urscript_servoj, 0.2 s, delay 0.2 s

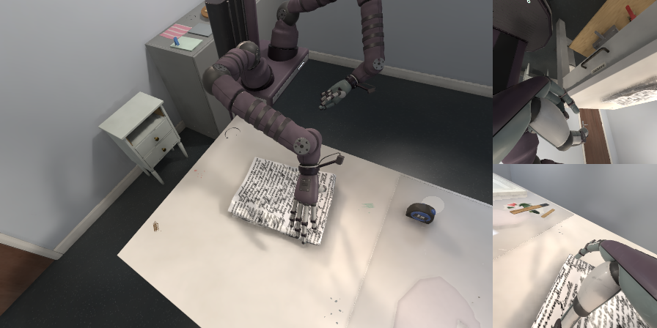R joints -105 -49 -115 80 73 -56 -80, 602 -634 968, 31 1 -95, 16 -99 4, 114, tips 18 -43 127, 21 115 139, 4 171 116, -18 161 111, -41 136 96. L joints -8 56 13 95 44 61 72, 430 -183 1013, -31 -92 23, 42 9 90, 16, tips 15 -19 139, 15 -65 141, 6 -35 80, -9 -32 70, -22 -32 62. Torso joints 594. Camera 664 -994 1754, -40 42 -81, 83 54 -13
servoj([-1.8275, -0.8547, -2.0075, 1.3947, 1.2765, -0.9729, -1.4013]) # right
rq_move(0) # right
set_thumb([0.018, -0.043, 0.127]) # right
set_index([0.021, 0.115, 0.139]) # right
set_middle([0.004, 0.171, 0.116]) # right
set_ring([-0.018, 0.161, 0.111]) # right
set_little([-0.041, 0.136, 0.096]) # right
servoj([-0.1435, 0.9818, 0.2308, 1.6529, 0.7622, 1.0638, 1.2578]) # left
rq_move(220) # left
set_thumb([0.015, -0.019, 0.139]) # left
set_index([0.015, -0.065, 0.141]) # left
set_middle([0.006, -0.035, 0.080]) # left
set_ring([-0.009, -0.032, 0.070]) # left
set_little([-0.022, -0.032, 0.062]) # left
set_torso([0.594])

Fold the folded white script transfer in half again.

servoj([-1.8493, -0.9422, -2.0521, 1.3642, 1.1819, -0.9378, -1.3519]) # right
set_thumb([0.017, -0.043, 0.127]) # right
set_index([0.022, 0.115, 0.139]) # right
rq_move(219) # left
set_thumb([0.014, -0.020, 0.140]) # left
set_little([-0.022, -0.033, 0.062]) # left
